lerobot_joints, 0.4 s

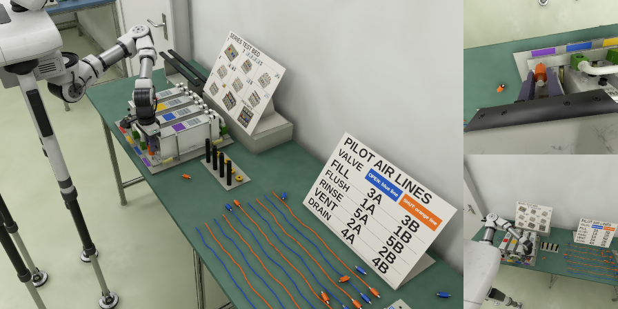R joints -20 102 93 139 84 79 56, 448 -240 89, 0 0 -100, -10 100 0, 23. Torso joints 672. Base. Camera 53 -1466 1082, 41 65 -64, 85 -53 1
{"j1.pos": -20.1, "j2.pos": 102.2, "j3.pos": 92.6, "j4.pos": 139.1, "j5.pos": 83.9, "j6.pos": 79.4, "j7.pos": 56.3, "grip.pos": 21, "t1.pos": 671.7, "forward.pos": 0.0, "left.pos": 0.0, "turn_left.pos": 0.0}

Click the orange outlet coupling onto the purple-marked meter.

{"j1.pos": -20.1, "j2.pos": 101.8, "j3.pos": 93.6, "j4.pos": 139.2, "j5.pos": 85.0, "j6.pos": 79.0, "j7.pos": 56.1, "grip.pos": 0, "t1.pos": 671.7, "forward.pos": 0.1, "left.pos": -0.1, "turn_left.pos": 0.0}
